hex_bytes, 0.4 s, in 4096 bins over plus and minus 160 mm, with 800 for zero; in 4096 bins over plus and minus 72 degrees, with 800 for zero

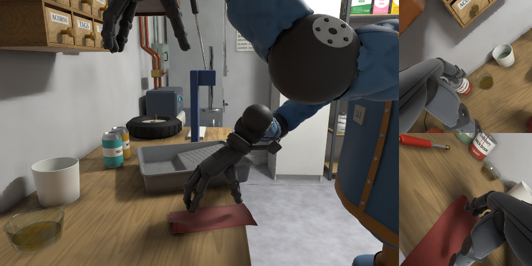R 34 324 618, -4 100 2, -95 -3 -31, 96, tips 17 -14 121, 29 106 123, 6 107 125, -18 107 121. L -84 -30 514, 0 100 0, 100 0 -7, 96, tips 17 13 122, 29 -106 123, 6 -107 125, -18 -107 121. Camera 365, 0 24 97, 100 1 0

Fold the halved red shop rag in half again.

8297317E17B07F781F2B28038B581B7F173981580076C7F780D7697FF800800800800800800000800800800800800800800800800800800800
